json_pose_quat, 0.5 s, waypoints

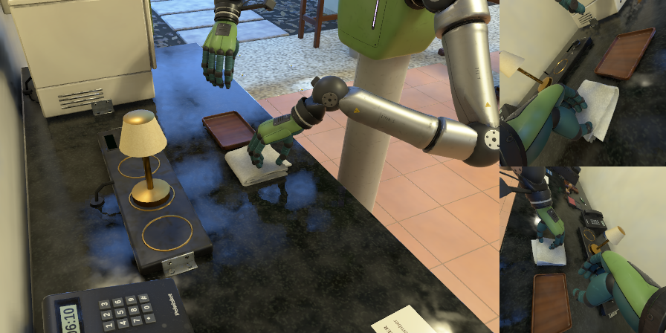R 511 20 163, 4 6 -100, 56 82 7, 30, tips 15 24 124, 21 69 125, 4 69 125, -12 70 122, -28 72 109. L 481 206 32, 6 -5 -100, -86 50 -8, 28, tips 15 -25 124, 21 -68 125, 4 -68 125, -13 -69 121, -27 -71 109. Camera 869 924 600, -34 -73 -59, -91 42 1
{"right": {"position": [0.511, 0.020, 0.163], "rotation": [0.010, 0.296, 0.955, 0.035], "gripper": 0.030, "thumb": [0.015, 0.024, 0.124], "index": [0.021, 0.069, 0.125], "middle": [0.004, 0.069, 0.125], "ring": [-0.012, 0.070, 0.122], "little": [-0.028, 0.072, 0.109]}, "left": {"position": [0.481, 0.206, 0.032], "rotation": [0.013, -0.497, 0.867, -0.036], "gripper": 0.028, "thumb": [0.015, -0.025, 0.124], "index": [0.021, -0.068, 0.125], "middle": [0.004, -0.068, 0.125], "ring": [-0.013, -0.069, 0.121], "little": [-0.027, -0.071, 0.109]}}

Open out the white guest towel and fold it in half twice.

{"right": {"little": [-0.027, 0.072, 0.109]}, "left": {"position": [0.481, 0.206, 0.030], "thumb": [0.015, -0.026, 0.124]}}
